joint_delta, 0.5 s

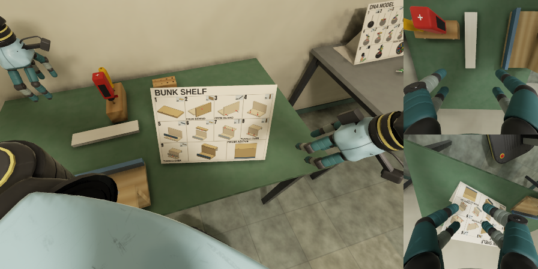R joints 82 59 -75 127 90 -74 -85, 420 -107 303, 19 37 -91, -89 46 0, 40, tips 19 -28 131, 19 28 131, -19 28 131, -19 -28 131. L joints 85 108 -78 84 91 -98 20, 282 651 300, 0 0 -100, -73 -68 0, 84, tips 19 50 131, 19 -50 131, -19 -50 131, -19 50 131. Torso joints 761. Base. Head 27 56. Camera 116 33 668, 49 25 -83, 45 -89 0

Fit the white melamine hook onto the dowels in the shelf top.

R500500500500500500501499t500500500i500500500m500500500r500500500 L480512434511515584499501t500500500i500500500m500500500r500500500 B500500500
